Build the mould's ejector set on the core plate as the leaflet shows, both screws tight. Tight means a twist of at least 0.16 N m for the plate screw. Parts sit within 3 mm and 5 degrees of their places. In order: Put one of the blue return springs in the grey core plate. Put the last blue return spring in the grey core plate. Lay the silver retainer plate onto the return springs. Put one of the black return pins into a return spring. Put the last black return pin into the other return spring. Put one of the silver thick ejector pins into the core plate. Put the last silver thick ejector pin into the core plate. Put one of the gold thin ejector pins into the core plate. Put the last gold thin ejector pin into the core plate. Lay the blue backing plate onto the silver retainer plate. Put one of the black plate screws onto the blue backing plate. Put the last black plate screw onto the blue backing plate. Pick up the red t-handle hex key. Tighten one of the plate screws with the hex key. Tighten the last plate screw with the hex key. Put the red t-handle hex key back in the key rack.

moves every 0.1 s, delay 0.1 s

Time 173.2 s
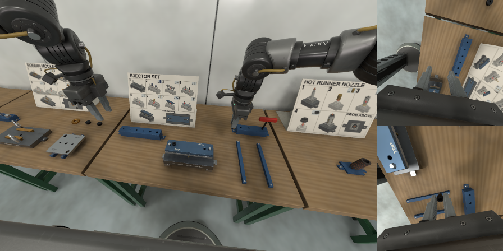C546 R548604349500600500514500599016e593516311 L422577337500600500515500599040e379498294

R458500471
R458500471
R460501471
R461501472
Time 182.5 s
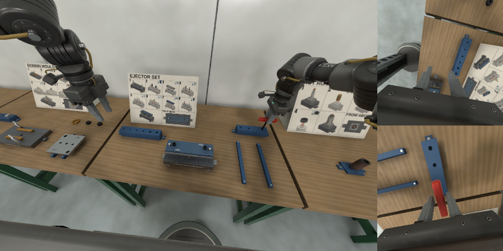C546 R605619372500600500514500599026e605531311 L422577337500600500515500599040e379498294

R501508500500500500500
R501504500
hold
R500500500
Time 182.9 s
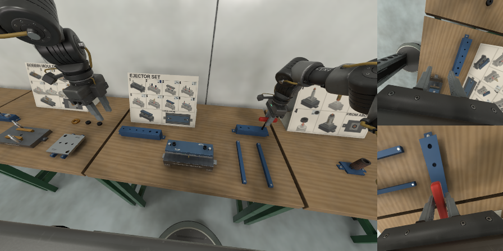C546 R606622372500600500514500599026e605534312 L422577337500600500515500599040e379498294

R500500500500500500474
hold
hold
hold
hold
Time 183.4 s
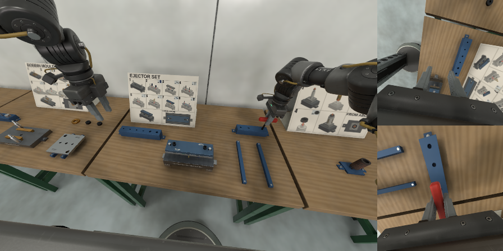C546 R606622373500600500514500599018e605534312 L422577337500600500515500599040e379498294

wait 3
R500498500
R500496500
R500491500
R499487499
R499481499
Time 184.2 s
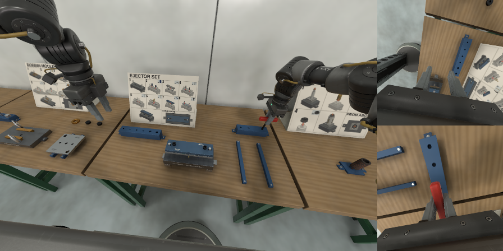C546 R606621372500600500514500599018e605533312 L422577337500600500515500599040e379498294

R499477499
R499471499
R498468498
R493465497
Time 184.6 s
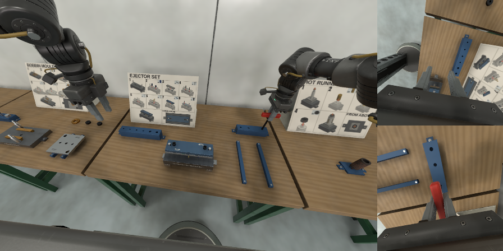C546 R606612372500600500514500599018e605528311 L422577337500600500515500599040e379498294

R487465494
R476470489e502481492
R468477484
R464484481e504482490
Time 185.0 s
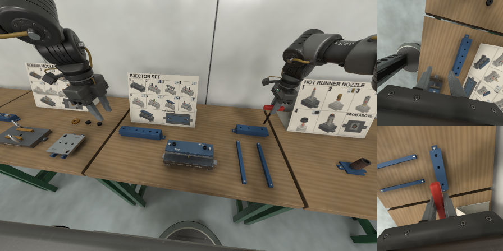C546 R601600370500600500514500599018e604520308 L422577337500600500515500599040e379498294

R463488480
R462489480
R461488480e498485494
R462489480e493481493
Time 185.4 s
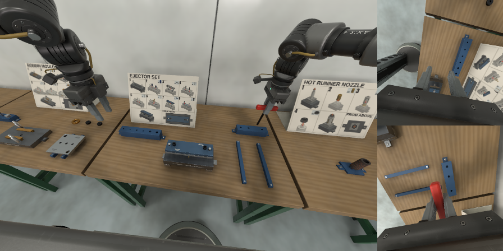C546 R586594363501600500514500599018e605514305 L422577337500600500515500599040e379498294

R462489479
R462490478
R460489478
R461490479e488488499
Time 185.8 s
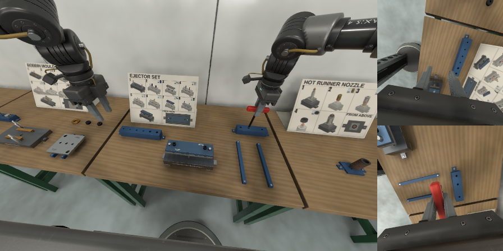C546 R574591356501600500514500599018e603508303 L422577337500600500515500599040e379498294

R461489480e484484497
R461489480e481481496
R460489480
R461491480
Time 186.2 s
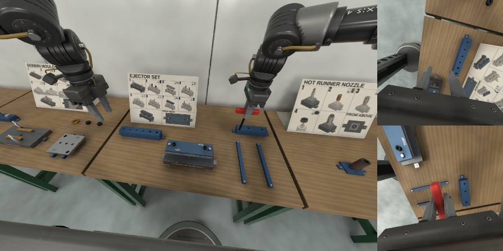C546 R556586347501600500514500599018e597502302 L422577337500600500515500599040e379498294

R462494481
R461496480
R461498479
R461498480
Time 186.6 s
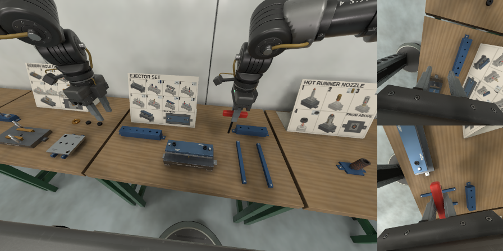C546 R541584339501600500514500599018e589499302 L422577337500600500515500599040e379498294

R463499481
R466499483e477496502
R470500485
R475501487
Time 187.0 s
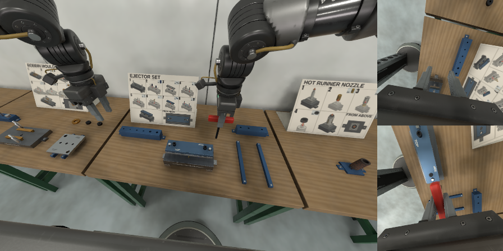C546 R527584332501600500514500599018e581498304 L422577337500600500515500599040e379498294

R480504488
R487507492
R492510495
R497509499
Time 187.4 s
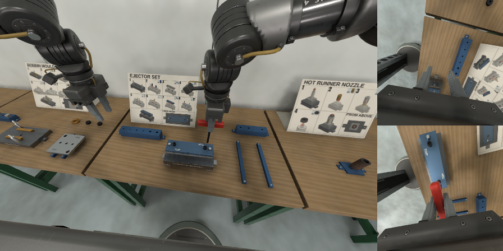C546 R518585327500600500514500599018e574498305 L422577337500600500515500599040e379498294

R500507500
hold
R500501500
hold
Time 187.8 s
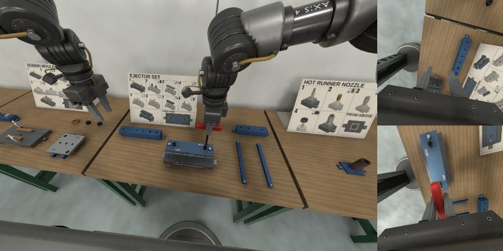C546 R518588327500600500514500599018e574500307 L422577337500600500515500599040e379498294

hold
hold
R500501500
R499502499
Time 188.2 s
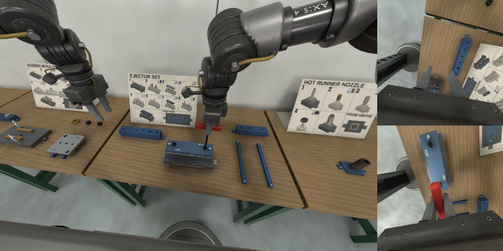C546 R517588327500600500514500599018e574500307 L422577337500600500515500599040e379498294

R499503499
R498503499
R499504499
R500503499
